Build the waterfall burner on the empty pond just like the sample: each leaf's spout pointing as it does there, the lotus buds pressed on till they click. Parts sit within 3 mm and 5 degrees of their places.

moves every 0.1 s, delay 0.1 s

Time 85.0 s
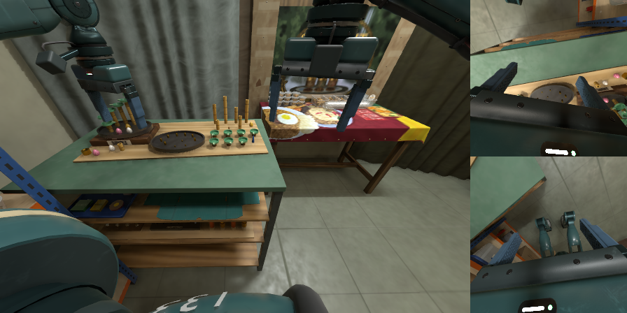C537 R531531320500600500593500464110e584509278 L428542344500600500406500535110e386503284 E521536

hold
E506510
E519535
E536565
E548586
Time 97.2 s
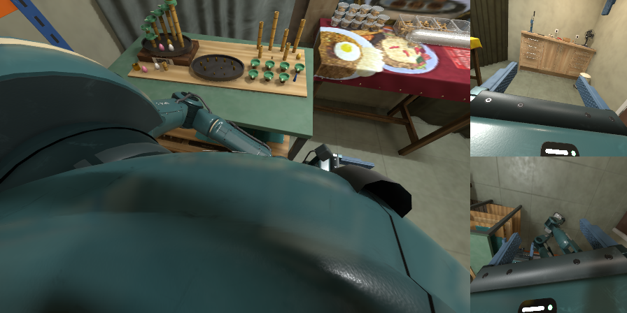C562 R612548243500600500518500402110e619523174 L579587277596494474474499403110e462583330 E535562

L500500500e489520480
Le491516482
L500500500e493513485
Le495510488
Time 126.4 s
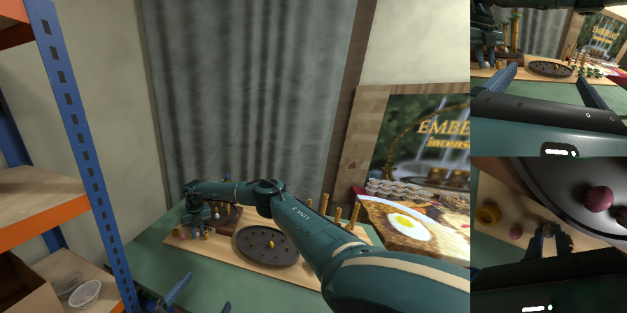C518 R460628380499600500591500542022e523557341 L483603316554493584584499446110e409612209 E462518

hold
R500498500
R500488501
R500477501
R500472501
R501473500
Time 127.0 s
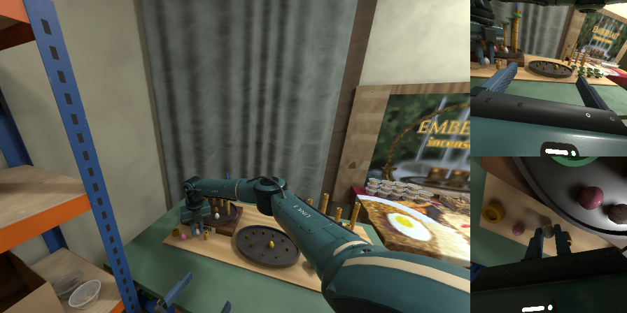C518 R460623380499600500591501542022e523554342 L483603316554493584584499446110e409612209 E462518

R503471499500501500500
R508471497500503500500
R521477492500508499500
R534485486500513500500
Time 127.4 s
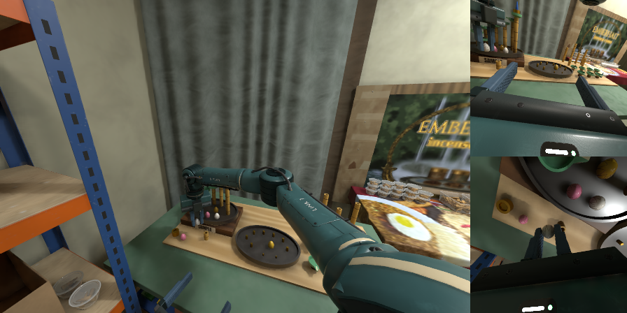C518 R462610380499600500592500540022e527548343 L483603316554493584584499446110e409612209 E462518

R542491484499516500500e550490502
R546494484499517500500
R547498483499518500500
R549500483499518500500
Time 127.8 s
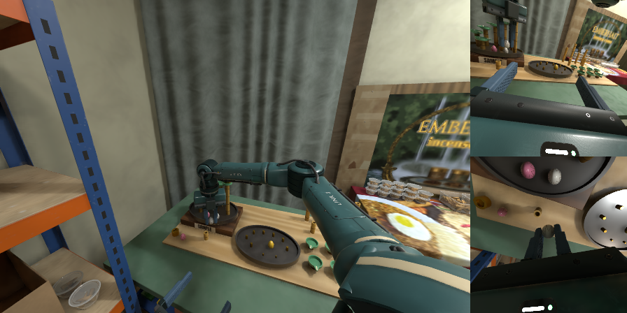C518 R479605373500600500598500519022e548544344 L483602316554493584584499446110e409612209 E462518

R550499483500518500500
R549498484500518499500
R548498483499518499500
R547497483499518500500
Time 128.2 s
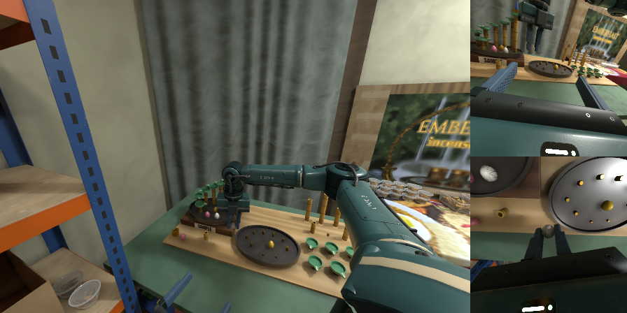C518 R500604366500600501600501491022e570544338 L483602316554493584584499446110e409612209 E462518

R546497483499518500500
R546497483500518500500
R545499484500517500500
R542502486499516500500
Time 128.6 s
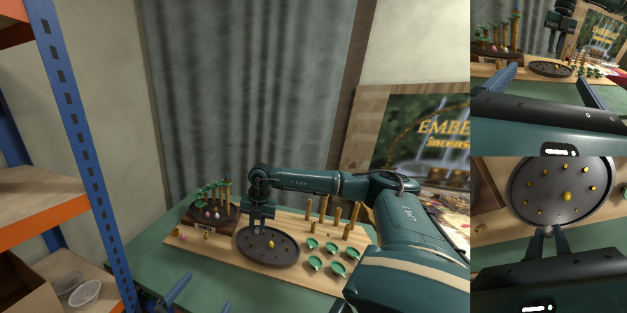C518 R520603358499600501594501465022e589546327 L483602316554493584584499446110e409612209 E462518

R531511490499512499500
R519519494500507499500
R509522498
R502520500
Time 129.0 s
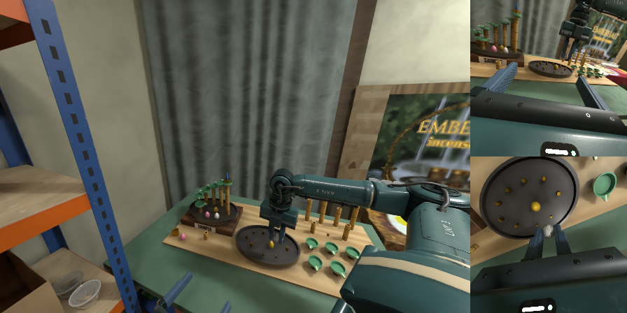C518 R534607354500600501586501448022e600548317 L483602316554493584584499446110e409612209 E462518

R500517500
R500514500
R500511500
R499508500
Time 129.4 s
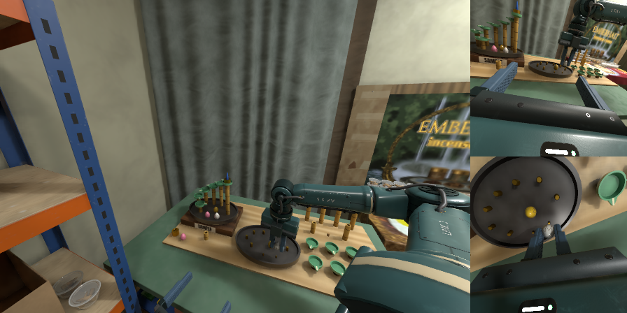C518 R535615354500600501585500448022e600549317 L483602316554493584584499446110e409612209 E462518

R500507500
R500506500
R500506500
R500506499
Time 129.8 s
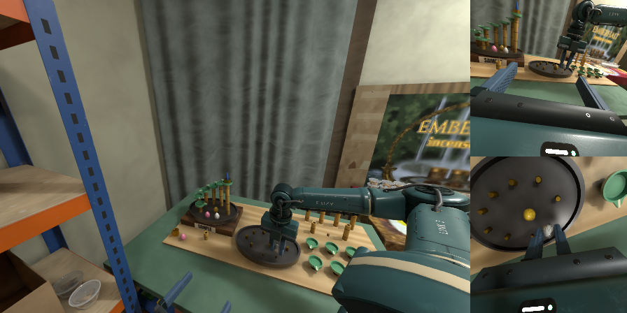C518 R534618354500600501586500448022e599549318 L483602316554493584584499446110e409612209 E462518

hold
hold
hold
R500501499
R500503498
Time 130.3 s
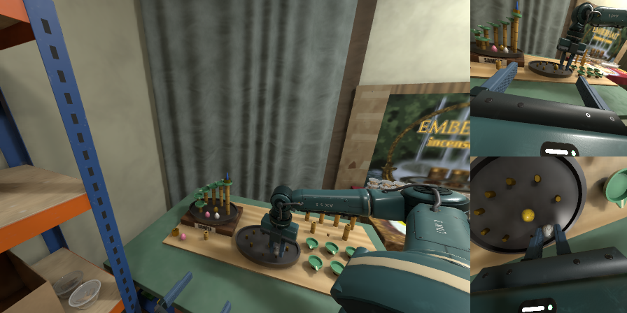C518 R534620353500600501586500448022e599549318 L483602316554493584584499446110e409612209 E462518

R500504498
R500503499
R500503499
R500503500
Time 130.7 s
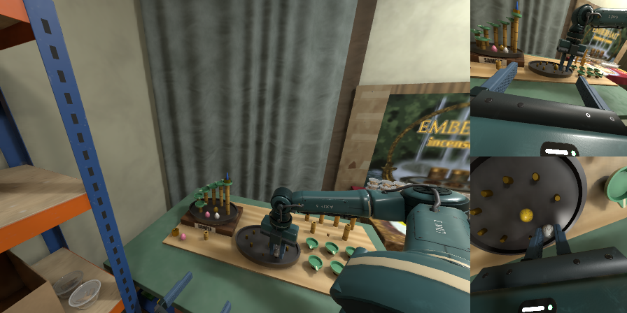C518 R534621353500600501586500448022e599549318 L483602316554493584584499446110e409612209 E462518

R500503500
R499503500
R499502500
R500502500
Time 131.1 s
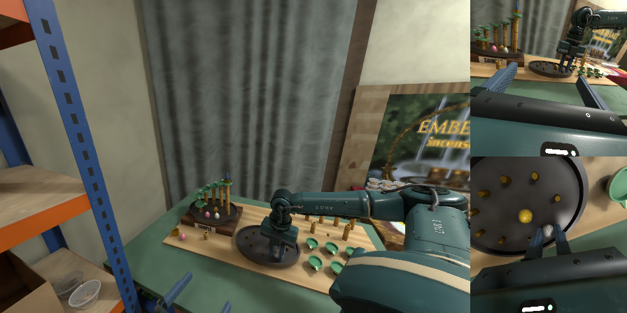C518 R534623353500600501586500448022e599549318 L483602316554493584584499446110e409612209 E462518

hold
hold
hold
R500501500500501500490
R500502500500501500490
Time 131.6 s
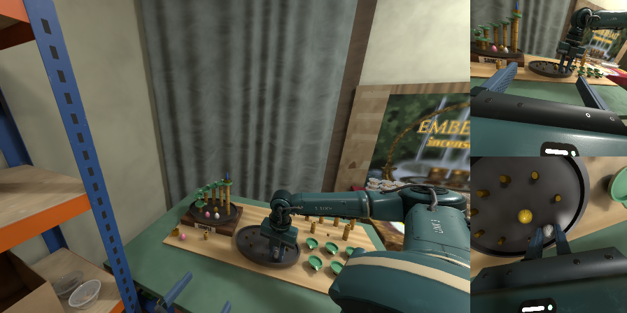C518 R534623353500600501586500448022e599549318 L483602316554493584584499446110e409612209 E462518

R500503500500500500490
R500503500
R500502500
R500503500
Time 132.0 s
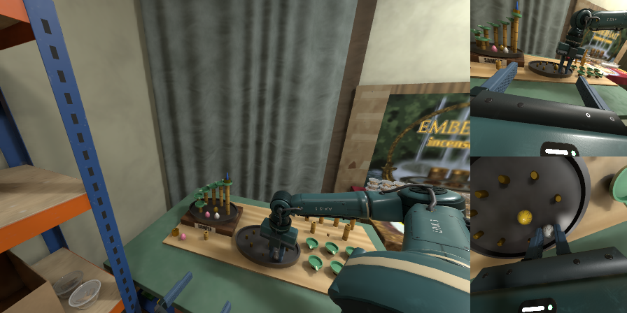C518 R534624353500600501585500448021e598549319 L483602316554493584584499446110e409612209 E462518

hold
R501504500
R501505499
R501506499
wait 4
R501505499
R501503499
R501502499
R500500499
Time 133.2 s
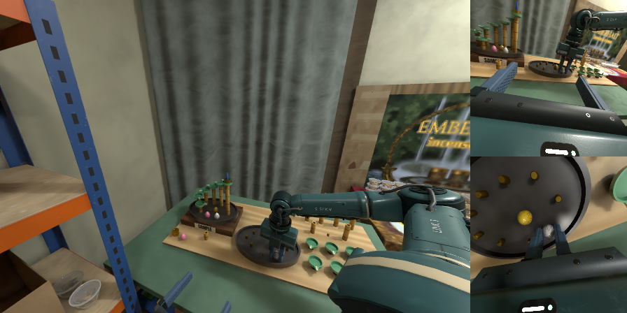C518 R534624353500600501585501448021e599549319 L483602316554493584584499446110e409612209 E462518

hold
hold
R500500499499500500509
R500499499
R500498499
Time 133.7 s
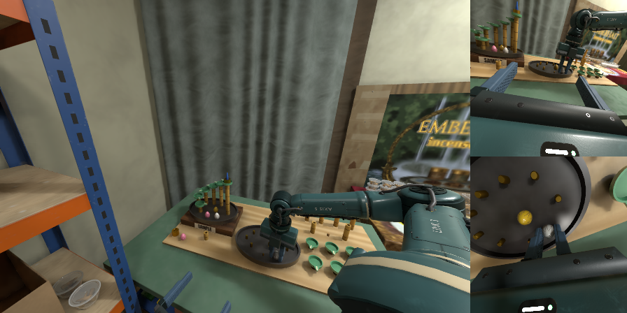C518 R534624353500600500585500448021e598549318 L483602316554493584584499446110e409612209 E462518

R500497499
hold
hold
hold
hold
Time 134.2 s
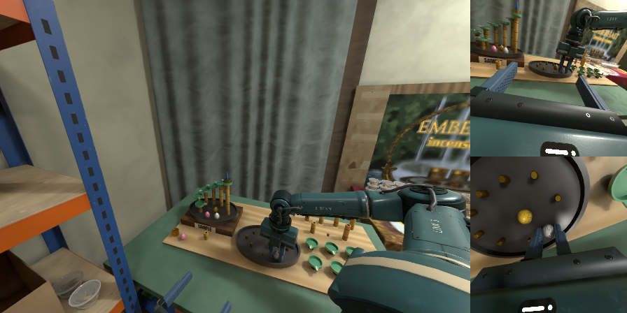C518 R534624353500600500585500448022e599549318 L483602316554493584584499446110e409612209 E462518

R500498500500500500509
R499496500
R499495499
R500495499
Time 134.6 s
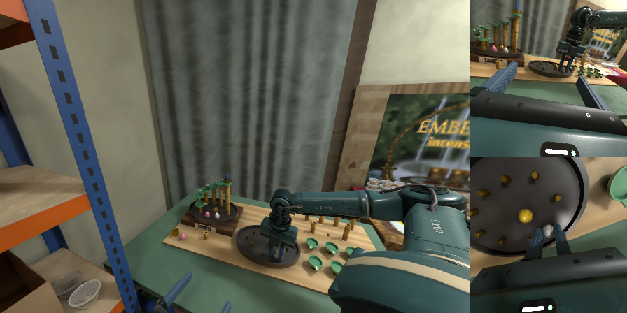C518 R534622353500600500585500448022e599549318 L483602316554493584584499446110e409612209 E462518

R500495500
R500496501
hold
hold
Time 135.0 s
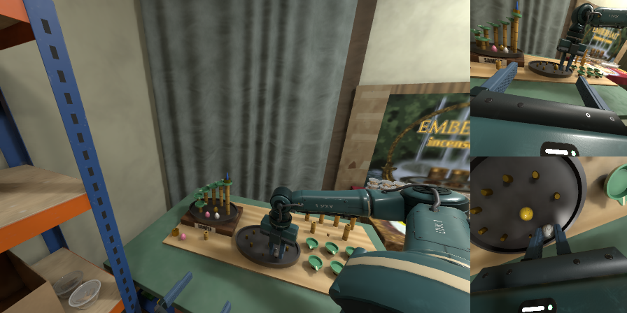C518 R534621353500600500585500448022e599549318 L483602316554493584584499446110e409612209 E462518

hold
R500501501500500500490
R500503501
R501504501
R501503501
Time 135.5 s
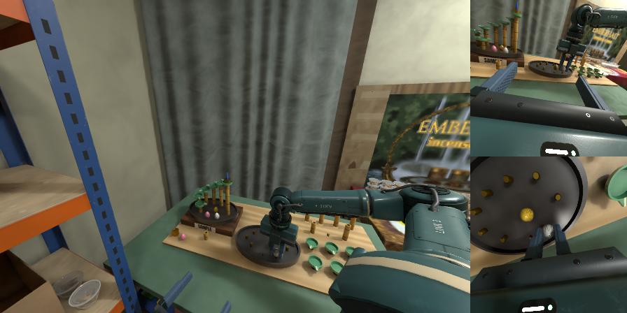C518 R534621353500600500585500448021e599549318 L483602316554493584584499446110e409612209 E462518

R500503500
R499503500
R500503501
R500502501
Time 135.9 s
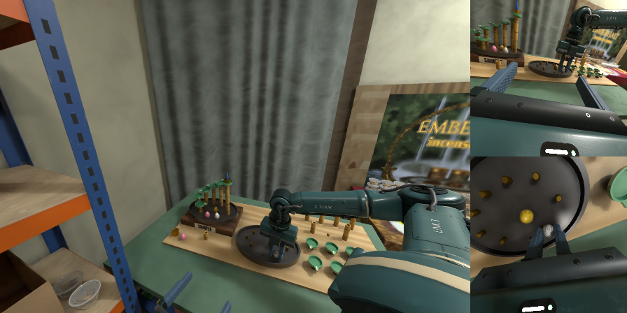C518 R534623353500600500585500448021e598549319 L483602316554493584584499446110e409612209 E462518

R500502501
hold
hold
R500502500
R501502500
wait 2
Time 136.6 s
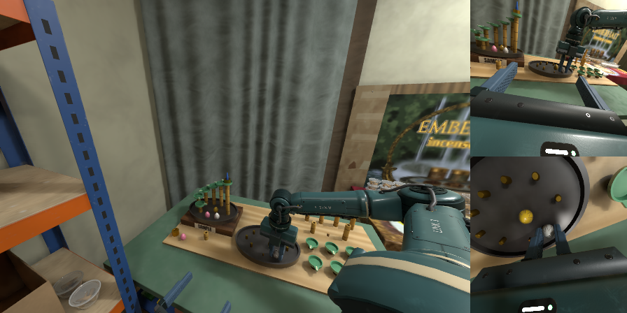C518 R534623353500600500585500448021e598549319 L483602316554493584584499446110e409612209 E462518

R500500500
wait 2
R501501500
R501502500
R501503500
R501503500
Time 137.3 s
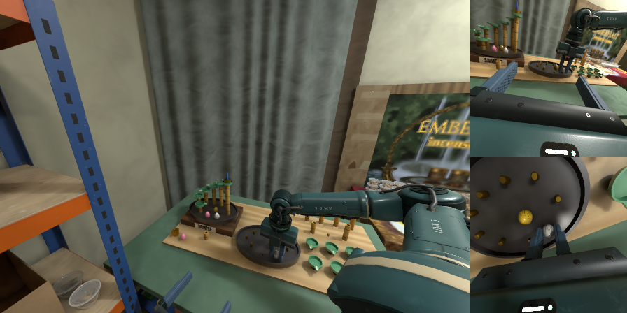C518 R534624353500600500585500448021e599549318 L483602316554493584584499446110e409612209 E462518

hold
R501503501
hold
R500504501
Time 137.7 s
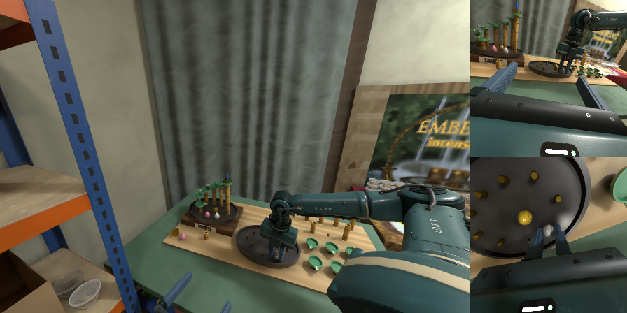C518 R534624353500600500585500448021e599549319 L483602316554493584584499446110e409612209 E462518

hold
R500505500
R500506500
R500507500
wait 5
R500506500
R500505500
R501503500
R501502500
hold
hold
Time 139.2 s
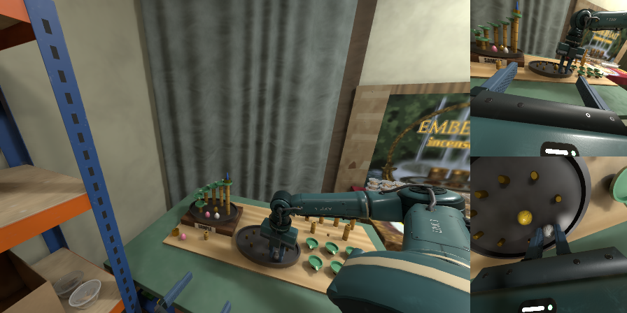C518 R534624353500600500585500448021e598549319 L483602316554493584584499446110e409612209 E462518

R501501500500500500509
R501499500
R501498500
R501497500
hold
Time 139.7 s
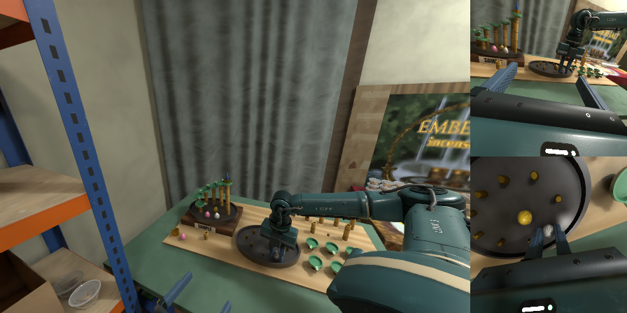C518 R534624353500600500585500448022e599549318 L483602316554493584584499446110e409612209 E462518

hold
hold
hold
R500498500500500500490
R500497500
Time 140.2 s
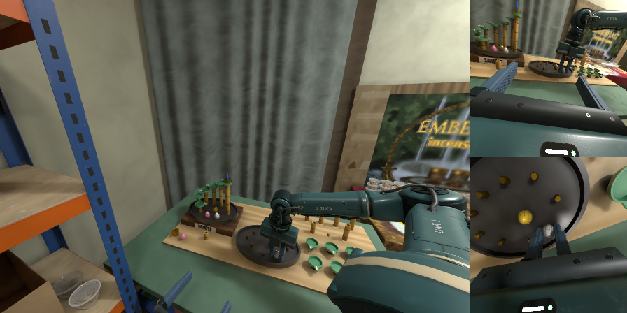C518 R534623353500600500585500448022e599549318 L483602316554493584584499446110e409612209 E462518

R500496500
R500496500
R499495500
R499495499
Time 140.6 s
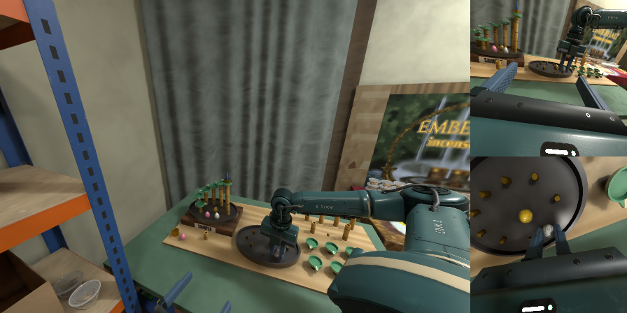C518 R535622353500600500585500448021e599549318 L483602316554493584584499446110e409612209 E462518

R500498500
R500502500
R500504500
R500504500
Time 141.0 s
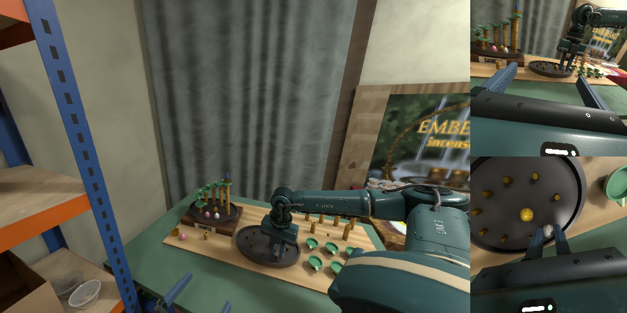C518 R534621353500600500585500448021e599549318 L483602316554493584584499446110e409612209 E462518

R500504500
R500504500
R501504501
R501503500
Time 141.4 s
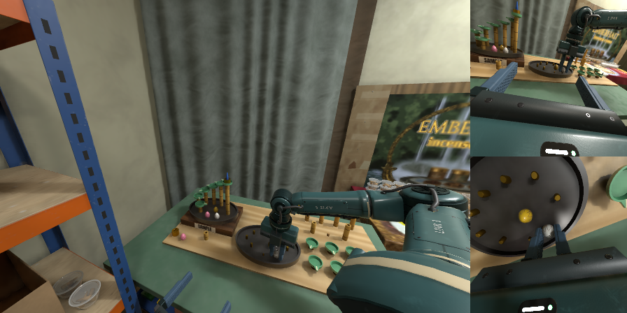C518 R534623353500600500585500448021e599549318 L483602316554493584584499446110e409612209 E462518

hold
hold
R500500500
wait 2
R500501500
hold
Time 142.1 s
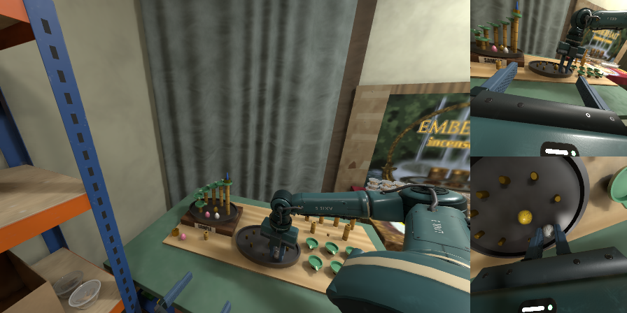C518 R534624353500600500585500448021e599549318 L483602316554493584584499446110e409612209 E462518

R500502500
hold
hold
R500502500
R500503500
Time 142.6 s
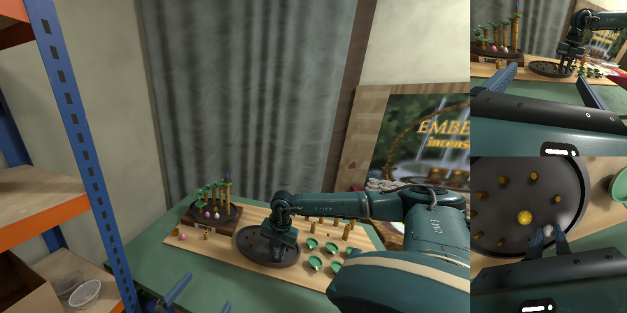C518 R534624353500600500585500448021e599549318 L483602316554493584584499446110e409612209 E462518

R500503500
R500504500
R501505500
R501506500
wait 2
R500505500
R500503500
R500502500
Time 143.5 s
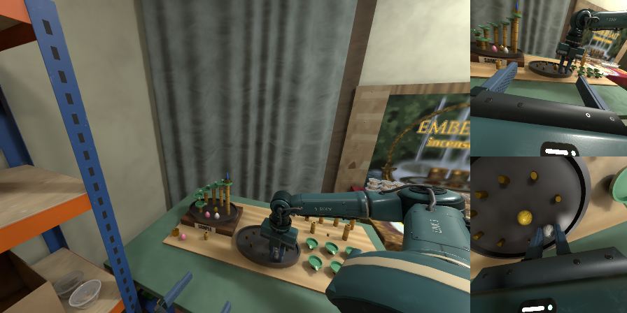C518 R534624353500600500585500448021e598549319 L483602316554493584584499446110e409612209 E462518

R500501500
hold
hold
R500500500500500500509
hold
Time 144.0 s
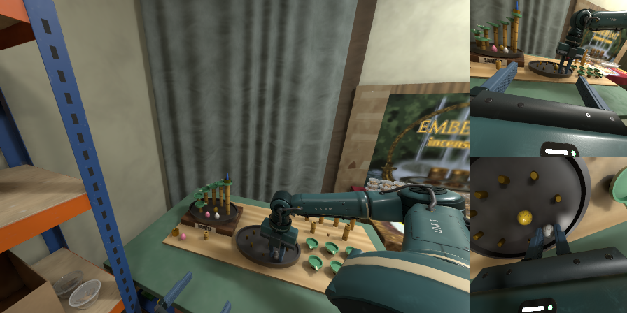C518 R534624353500600500585500448021e598549319 L483602316554493584584499446110e409612209 E462518

R500499500
R500498500500500500509
hold
R500497501
hold
R500497501500500500509
hold
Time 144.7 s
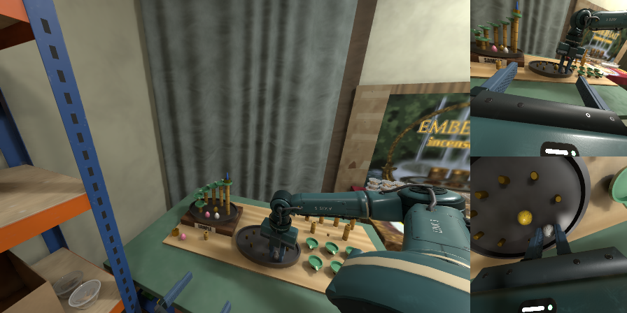C518 R534624353500600500585500448022e598549318 L483602316554493584584499446110e409612209 E462518

hold
R500499500501500500515
R500499500501500500506
R500498499
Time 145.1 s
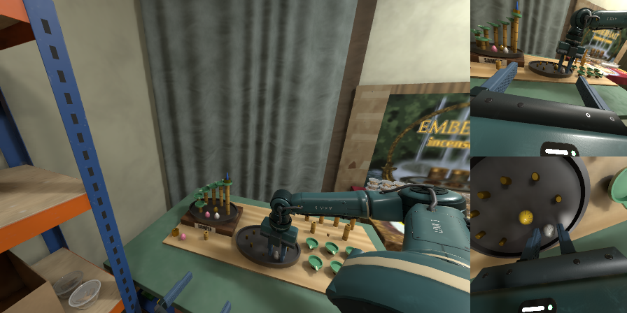C518 R534623353500600501585501448035e599549318 L483602316554493584584499446110e409612209 E462518

R500489499500500500497
R500478499
R500473499499500500497
R498473499499499500500
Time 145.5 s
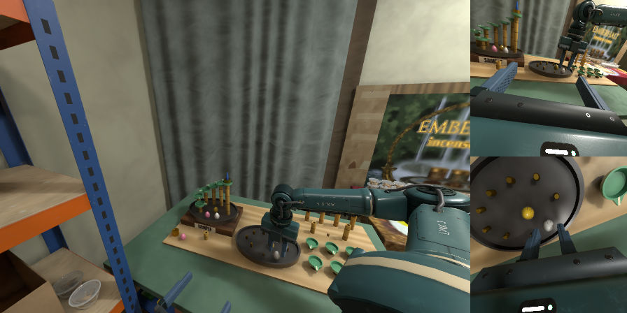C518 R534617353500600501585501448032e600549317 L483602316554493584584499446110e409612209 E462518

R493473501500497500500
R485473504500495500500
R472482507500490500500
R460493510500486500500
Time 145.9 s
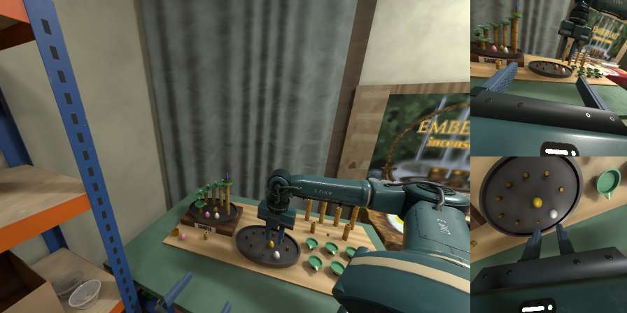C518 R529605354499600500588501453028e598548319 L483602316554493584584499446110e409612209 E462518

R453498512500484499500
R451499512500484500503e458496531 Le500500500
R451499512500484500500
R451499512500484500500
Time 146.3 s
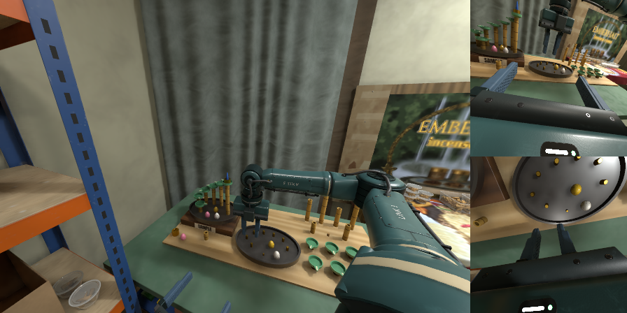C518 R509604359500600500597500475031e582547332 L483602316554493584584499446110e409612209 E462518

R453500512500484500500
R455499513501484501500
R454498514501484501500
R453498515500484500506
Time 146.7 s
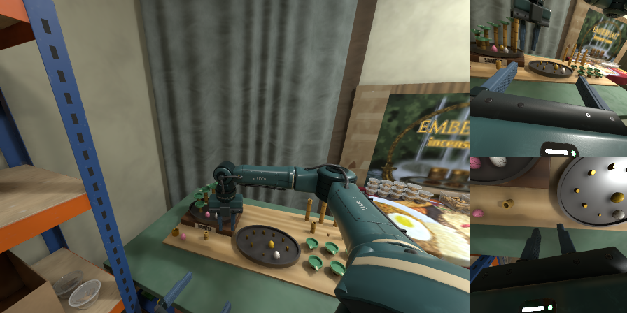C518 R489604364500600500600500500031e563547341 L483602316554493584584499446110e409612209 E462518

R452500514500484500500
R452501513501484501500
R452500513501484501500
R453500513501484500500
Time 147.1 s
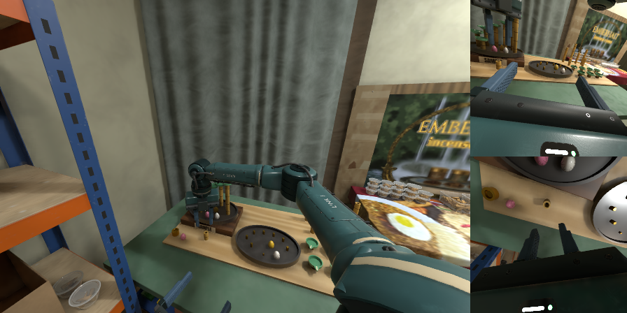C518 R468603370500600500597500524037e541547344 L483602316554493584584499446110e409612209 E462518

R456501512501484500500
R461504511501486500503
R473511509500490501500
R484519507500494501497
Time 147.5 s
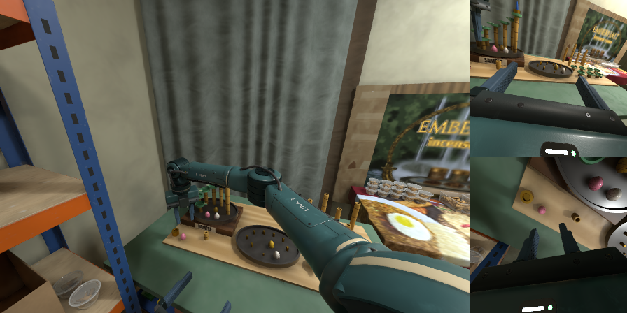C518 R450605375500600500589500545040e518548340 L483602316554493584584499446110e409612209 E462518

R492523505501498500500
R496522502
R499518501
R500515500
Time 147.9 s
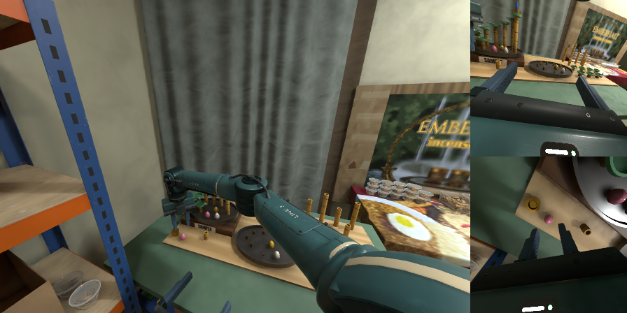C518 R446614376500600500588500548036e510552337 L483602316554493584584499446110e409612209 E462518

R500512500
R500509500
R501509500
R501509500
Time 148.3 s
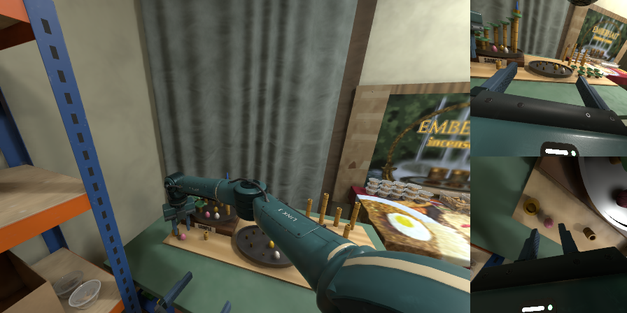C518 R446619376500600500588500548036e509555337 L483602316554493584584499446110e409612209 E462518

R500506501
hold
hold
hold
R501504500
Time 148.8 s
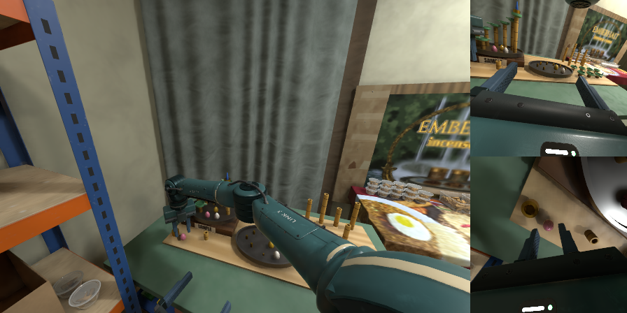C518 R446621376500600500588500548036e509556337 L483602316554493584584499446110e409612209 E462518

R501508500
R501511500
R500511499
R500510500
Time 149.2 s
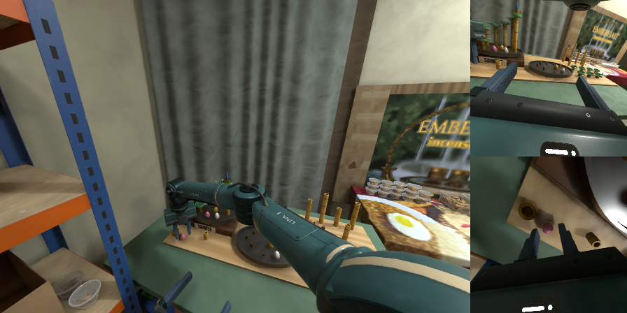C518 R447625376500600500588500548036e509558336 L483602316554493584584499446110e409612209 E462518

R500508500
R500505500
hold
hold
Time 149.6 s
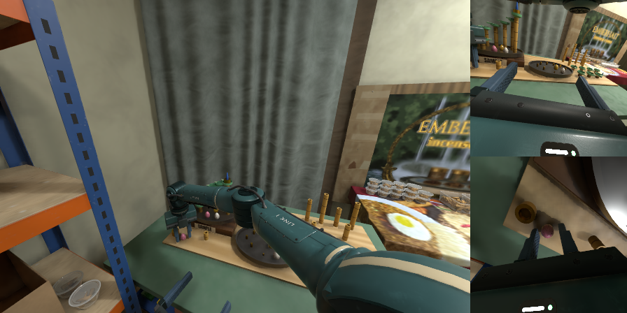C518 R447627376500600500588500548036e508559336 L483602316554493584584499446110e409612209 E462518

R499500500500500500497
hold
R500500499500500500497
hold
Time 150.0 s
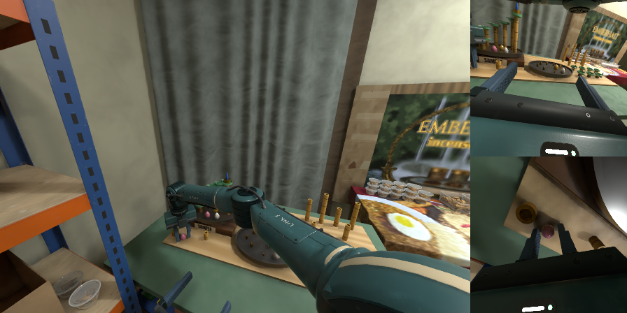C518 R447627376500600500588500548030e508560336 L483602316554493584584499446110e409612209 E462518

R501500500500500500497
R500500501
R500500500500500500497
hold
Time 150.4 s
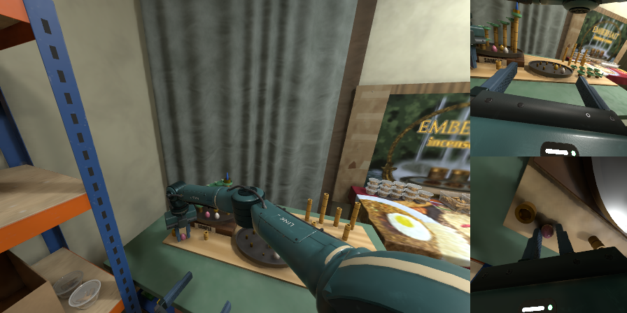C518 R447627377500600500588500548024e508560336 L483602316554493584584499446110e409612209 E462518

R500500500500500500497
hold
R500500500500500500497
hold
R500498500
